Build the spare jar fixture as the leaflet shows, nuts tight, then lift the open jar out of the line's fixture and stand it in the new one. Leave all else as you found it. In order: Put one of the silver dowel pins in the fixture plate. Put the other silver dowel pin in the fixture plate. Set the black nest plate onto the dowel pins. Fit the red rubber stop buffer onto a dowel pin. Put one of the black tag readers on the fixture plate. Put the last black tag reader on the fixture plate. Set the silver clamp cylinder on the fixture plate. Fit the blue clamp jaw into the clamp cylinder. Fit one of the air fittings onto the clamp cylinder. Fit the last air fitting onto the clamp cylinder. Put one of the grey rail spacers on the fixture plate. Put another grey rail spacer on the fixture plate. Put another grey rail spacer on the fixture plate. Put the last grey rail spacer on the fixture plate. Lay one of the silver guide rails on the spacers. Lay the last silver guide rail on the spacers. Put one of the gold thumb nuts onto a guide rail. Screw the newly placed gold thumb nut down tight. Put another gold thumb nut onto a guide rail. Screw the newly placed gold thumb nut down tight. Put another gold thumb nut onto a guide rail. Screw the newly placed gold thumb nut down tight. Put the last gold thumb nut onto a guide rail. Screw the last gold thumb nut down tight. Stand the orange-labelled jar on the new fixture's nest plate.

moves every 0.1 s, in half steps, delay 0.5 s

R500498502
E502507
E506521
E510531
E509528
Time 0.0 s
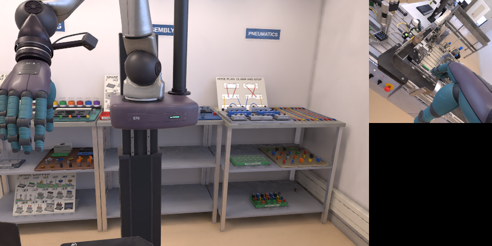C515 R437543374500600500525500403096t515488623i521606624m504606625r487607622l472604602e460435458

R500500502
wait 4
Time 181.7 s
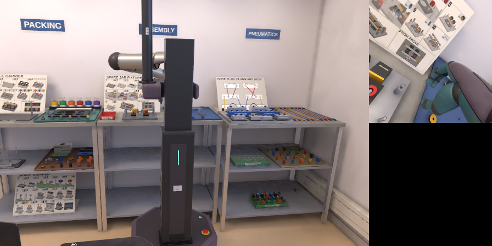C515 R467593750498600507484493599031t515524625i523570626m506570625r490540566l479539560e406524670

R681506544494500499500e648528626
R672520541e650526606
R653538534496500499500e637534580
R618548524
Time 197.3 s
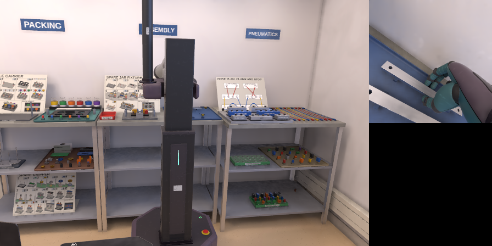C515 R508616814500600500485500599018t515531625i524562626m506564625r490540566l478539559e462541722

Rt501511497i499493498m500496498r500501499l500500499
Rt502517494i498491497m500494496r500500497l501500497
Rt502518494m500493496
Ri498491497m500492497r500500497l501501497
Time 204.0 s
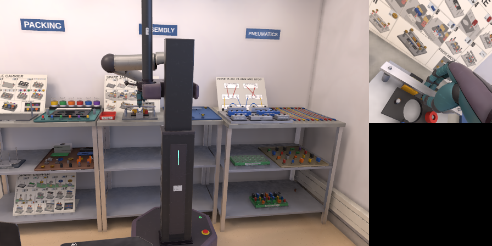C515 R423603742498600500487499599013t515531624i524559625m506560625r490543556l478542551e401525636

hold
Rt501509498i499495499m500496499
Rt500499500i500499500m500499500
Rt500498500i500502500m500502500
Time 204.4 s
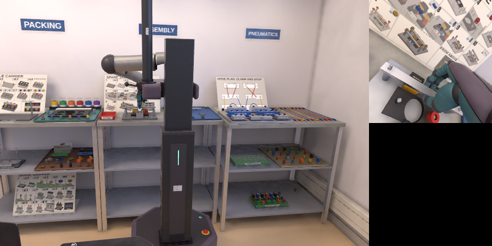C515 R423604742498600500487499599013t515531624i524559625m506560625r490543556l478542551e401526637

R502498498t500496500i500504500m500504500
Rt500494500i500510500m500509500r500499502l500499501
Rr500500504l501498504
Rt500498500i500505500r500499503l500499503
Rm500501500r500498506l501498505
Rr500498505l500500503
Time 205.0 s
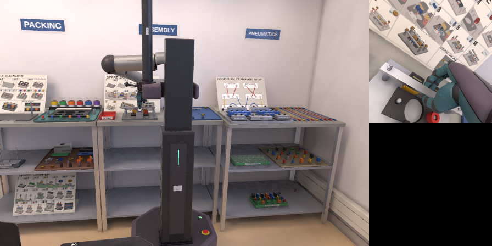C515 R423604742498600500487499599018t515528625i524561626m506562625r490543556l478542551e401526637

Rr500499505l500500503
Rr500500502l500500502
R502498498r500500502
R502490498e501500496
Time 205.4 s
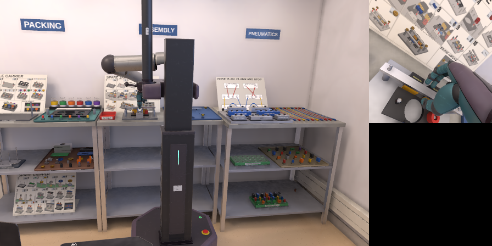C515 R423604742498600500487499599030t515524625i524569626m506569626r490541561l478540555e401526637

R502476498l501500501
R515458506t500498500i500502500m500502500
R539438522l500499501
R574438548m500502500
R608452573e505502612
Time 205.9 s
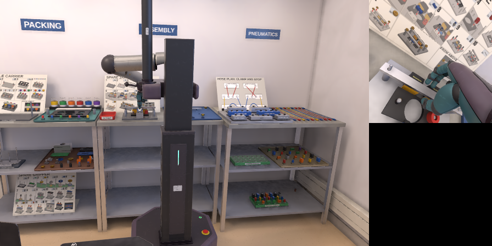C515 R423604742498600500487499599030t515524625i524569626m506569626r490540566l478540558e401526636

R636474590500498500500e514524644
R649488598e529532664
R654494601e544534671
R654496601500498500500e559526671
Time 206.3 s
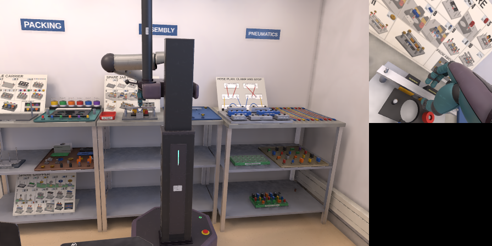C515 R426597744498600501487499599033t515523625i524571626m507571626r490540566l479539559e401522640

R656498601e573524667
R656498601e588522661
R658498601500500498500e602516653
R658500601e613516643
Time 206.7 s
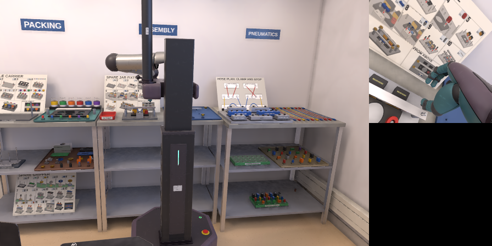C515 R446593758499600500486500599033t515522625i524571626m507571626r490540566l478539560e404526665

R656502601e627512635
R656508601e635512622
R645524593502498500500e638520604
R629546581e631528583
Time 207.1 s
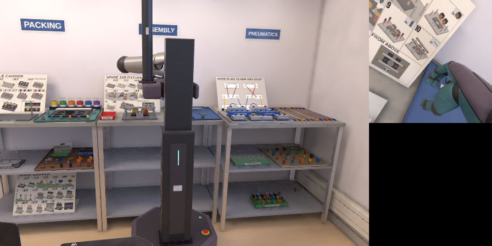C515 R470593775499600500485500599034t515522625i524571626m507571626r490540566l478539560e417529691

R598560560e607534557
R561560538502500498500e570534531
R529546519
hold
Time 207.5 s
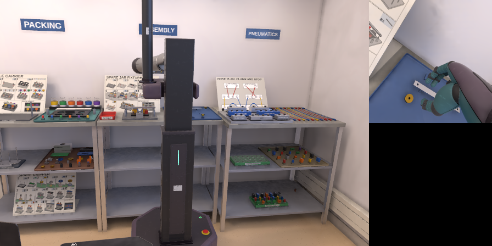C515 R495594791500600499485501599034t515522625i524571626m507571626r490540566l478539560e438531711

R502512500
hold
hold
hold
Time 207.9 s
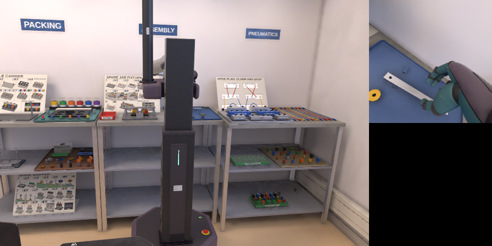C515 R510603801500600499484501599034t515522625i524571626m507571626r490540566l478539560e452536719

hold
R502508498
R502520498
R500538498
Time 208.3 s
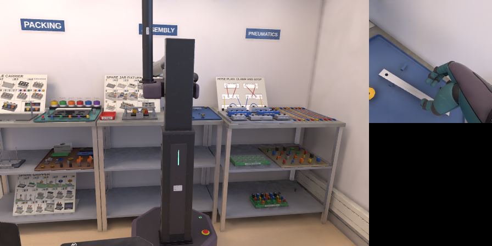C515 R510605801500600500485500599034t515522625i524571626m507571626r490540566l478539560e452537719

R500552498
R500552498e512530498
R501544496e510528498
R500526498
R500512498
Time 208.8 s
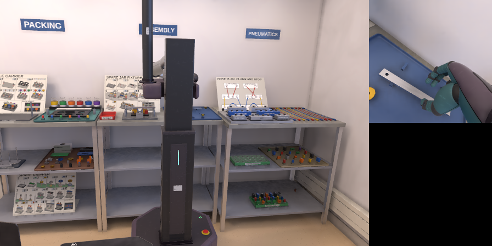C515 R510607801500600500485500599034t515522625i524571626m507571626r490540566l478539560e453538719

hold
Rt500506500i500493500m500494500
hold
R502500498t500506500i500493500m500494500
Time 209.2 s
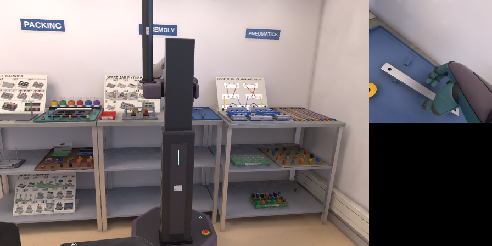C515 R510615801500600500485500599034t515522625i524571626m507571626r490540566l478539560e454542718

Rt500505500i500493500m500494500
Rt500505500i500493500m500494500
Rt500505500i500493500m500494500
Rt500500499i499498499m500494500
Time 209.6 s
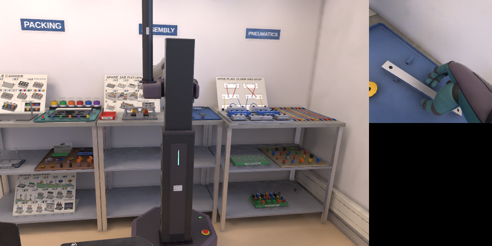C515 R510616801500600500485500599027t515525625i524567626m507568626r490540566l478539560e454542718

Rt501508498i499494498m500497498r500500499
Rt501515495i498492497m499495497r500500497l501501498
Rt502521493i498490497m499494496l501501497
Rr500500497
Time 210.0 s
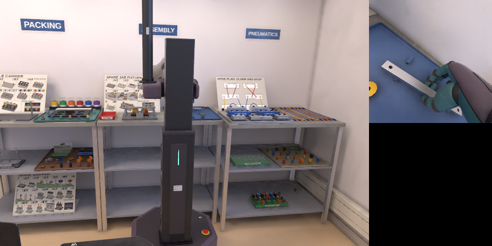C515 R510616801500600500485500599015t515530625i524560627m507561626r490540566l478539560e454542718

Rt502519494m500492496r500500497l501500498
Ri498489496r500500497l501500498
Rr500500497l500500498
hold
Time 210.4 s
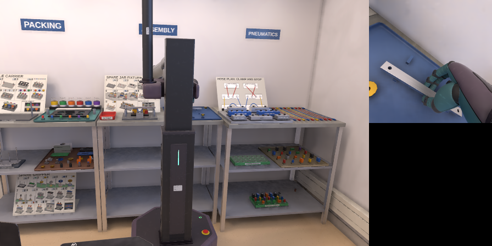C515 R510616801500600500485500599013t515531624i524559626m506559625r490540564l479539558e454542718

Rr500501497l500500498
hold
Rr500501498l500501498
hold
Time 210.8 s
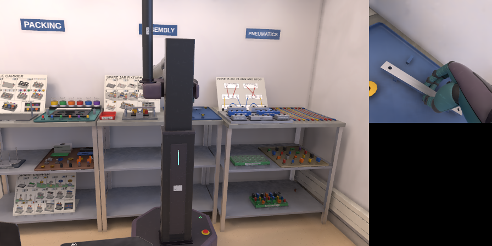C515 R510616801500600500485500599013t515531624i524559626m507560625r490540561l479540555e454542718

Rr499501498l500501498
hold
R500496498
R500484498
R500464498r500502500l500501500
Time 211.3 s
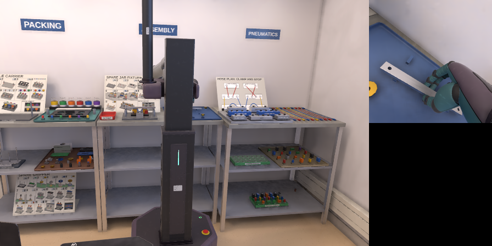C515 R510616801500600500485500599013t515531624i524559626m507560625r490541557l478541552e454542718

R497428495e485466504
R490398488e468450497
R461384464e436444480
R429392432e405446457
R397424405e379462429
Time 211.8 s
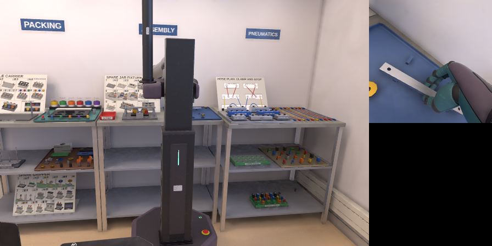C515 R510614801500600500485500599013t515531624i524559626m507560625r490542556l478541551e454541718

R380456386e367474405
R369480379e368484386
R368492374e374492371
R366498372e384492359
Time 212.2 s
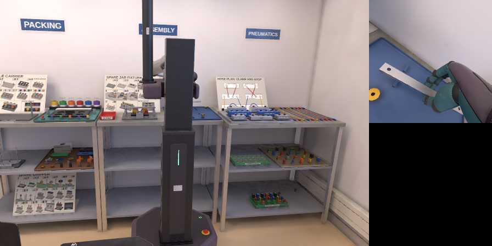C515 R506598797500600501485499599013t514531624i524559626m507560625r490544556l478542551e445533716

R368498372e394492346
R368500372
R368500372
R368500372e434476314
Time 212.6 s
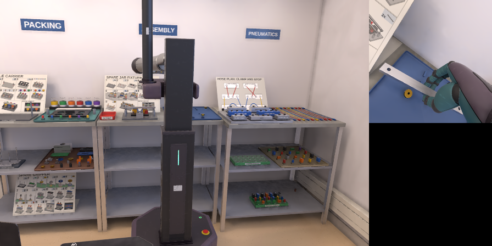C515 R485593779500600501485499599013t514531624i524559626m507560625r490544556l478542551e424530699

R368498372
R368498372
R370498375
R379502382t504518494e504448318
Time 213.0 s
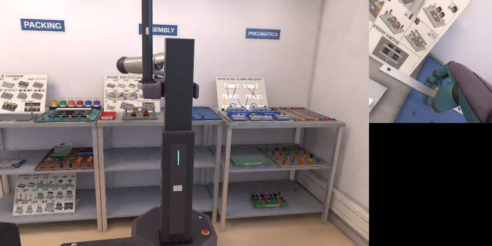C515 R464593760500600501485499599013t514531624i524559626m507560625r490544556l478542551e408528674

R391504394e517454341
R419512421
R448518445
R474514472
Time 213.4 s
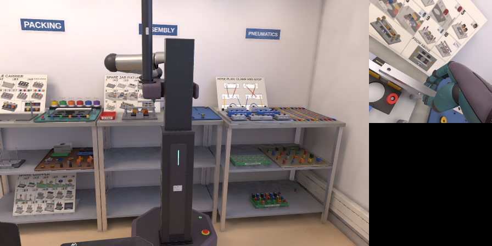C515 R442593740500600501485499599013t514531624i524559626m507560625r490544556l478542551e401522643

R488508488
hold
hold
hold
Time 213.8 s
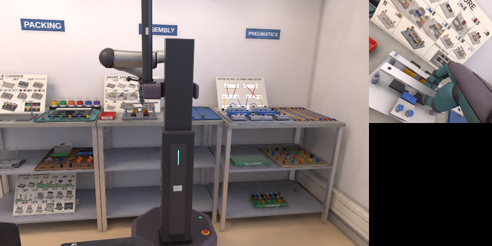C515 R428594726500600500485500599013t515531624i524559626m507559625r490544556l478542551e403517621

hold
R502502500501500504500
R504504501501502508500
R504504501
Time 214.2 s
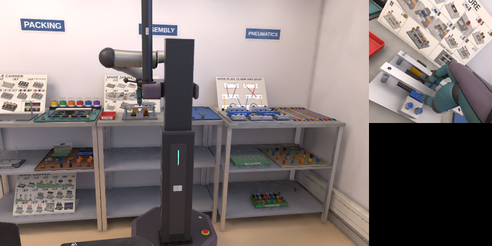C515 R426596724500600500485500599013t515531624i524559626m507559625r490544556l478542551e404516619

R504502501501502504500
hold
hold
hold
hold
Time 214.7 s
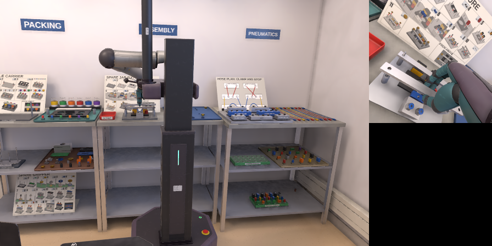C515 R426596725497600501485499599013t515531624i524559626m507559625r490544556l478542551e404518620

hold
Rt502518494m499493497
R502500498
R502504498
R502508498
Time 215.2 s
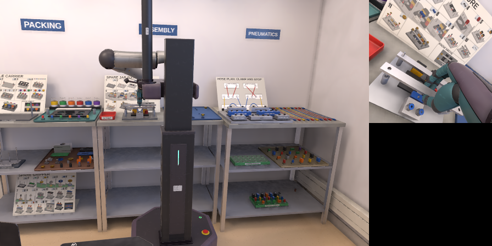C515 R426596725497600501486499599013t515531624i524559626m507559625r490544556l478542551e404518620

R502508498
R502508500
R502508502
R501506504
R502504502
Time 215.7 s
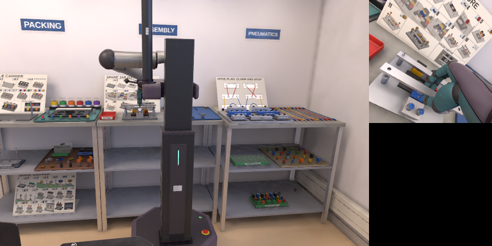C515 R426597725497600501486499599013t515531624i524559626m506560625r490544556l478542551e404519620

R502502498
R503502494
R504502490
R503502492
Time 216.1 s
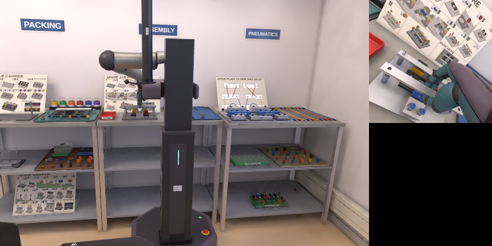C515 R426599725497600501486499599013t515531624i524559626m506559625r490544556l478542551e404520620

R502504498
R502508500
R502512500
R504512501
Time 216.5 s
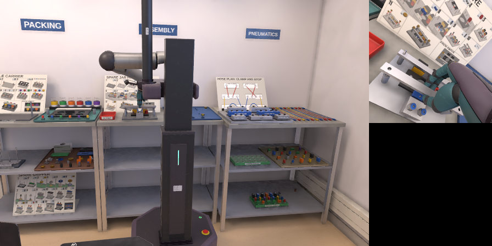C515 R426599724497600501486498599013t515531624i524559626m506560625r490544556l478542551e404520620

R506510501
R504508501
R500506500
R498506498
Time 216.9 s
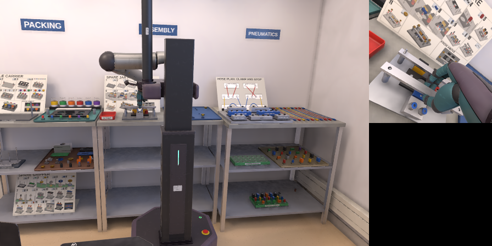C515 R426600724497600501486499599013t515532624i524559626m506560625r490544556l478542551e404521620

R500506498
R502510498
R502510500
R502508500
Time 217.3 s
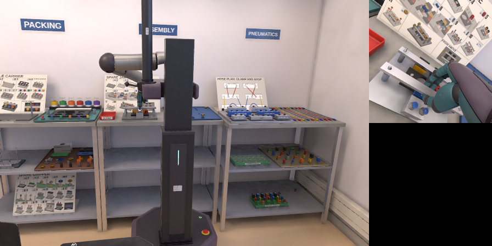C515 R426602725497600501486499599013t515532624i524559626m506560625r490544556l478542551e404523620

hold
hold
hold
hold
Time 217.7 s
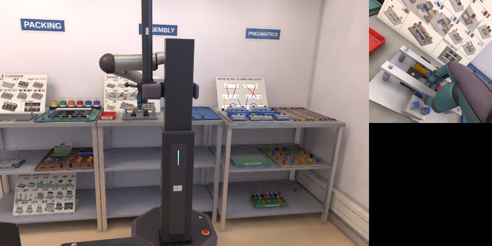C515 R426603725497600501486498599013t515532624i524559626m506560625r490544556l478542551e404524620

R502504500
hold
hold
R502506498
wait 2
R502506498500500500500
R504502499
R506500499
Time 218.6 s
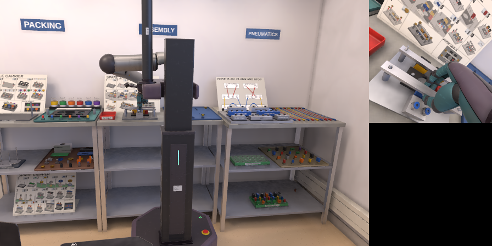C515 R426603725497600501486498599013t515531624i524559626m506560625r490544556l478542551e404524620

R502500500
R498502502
R498502502
R501502504
R504498501
R503498494
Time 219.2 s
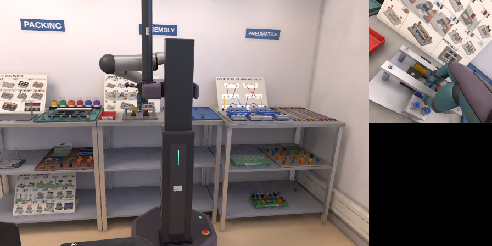C515 R426603725497600501486498599013t515531624i524559626m506560625r490544556l478542551e404524620

hold
R503500496
R502500500
hold
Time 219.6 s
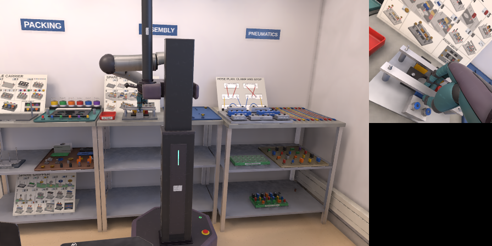C515 R426604725497600501486498599013t515531624i524559626m506559625r490544556l478542551e404524620

R502500500
R502502500
hold
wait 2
R502498498t501514496i499491497m499494498
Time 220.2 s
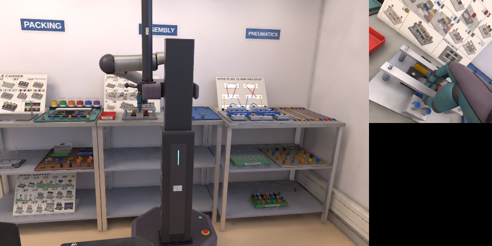C515 R426604725497600501486498599013t515531624i524559626m506560625r490544556l478542551e404524620

Rt500505499i500497499m500498499
R502496498t500499500i500501500m500501500
R502494498t500497500i499503500m500503500
R502488498t500496500i500505500m500505500
R502478498t500493500i499511500m500508500r500500503l500500502
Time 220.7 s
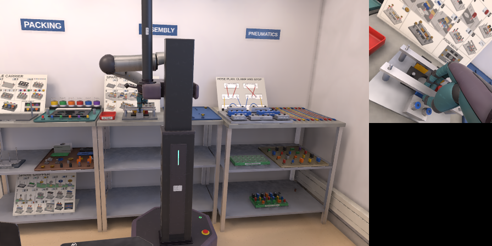C515 R426604725497600501486498599013t515531624i524559626m506560625r490544556l478542551e404525620

R502460500t500496500i500508500r500498506l501498505
R502444500t500499500i500504499r500496505l501497504
R502444500m500501500r500498505l501498504
R504452499r500500502l500500503
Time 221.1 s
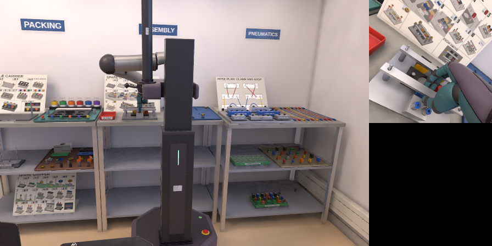C515 R426604725497600501486498599019t515528624i524562626m506563625r490544556l478542551e404524620

Rr500500502e502480498
R502484500r500500502l500500502
hold
Rr500500502
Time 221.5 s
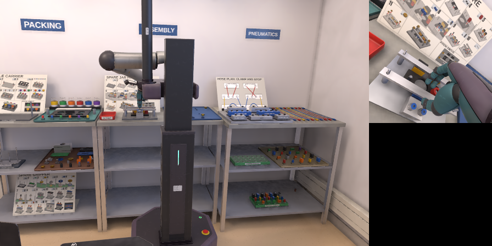C515 R426597725497600501486498599029t515524624i524569625m506569625r490540562l478539556e404518620

hold
hold
Rt500499500i499501501m500499499
Rt500491501i498510502m499491494
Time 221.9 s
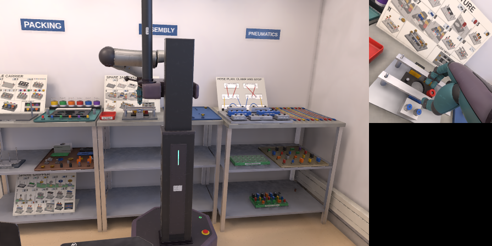C515 R426593725497600501486498599029t515525624i524569625m506569625r490541565l478539559e404515619

Rt500478502i496523502m499478478
Rt501469500i496531499m500478462
Rt500473497i494525496m501487462
Ri495513496m501498476
Rt500493498m500499489
Rm500499494
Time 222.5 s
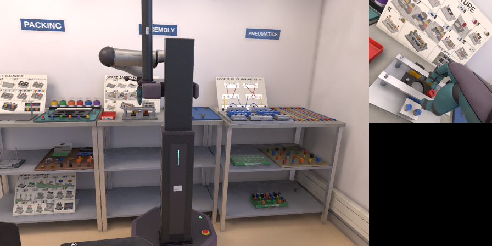C515 R426593725497600501486498599039t514515626i522581628m505557617r490540566l478539559e404515619

hold
hold
hold
hold
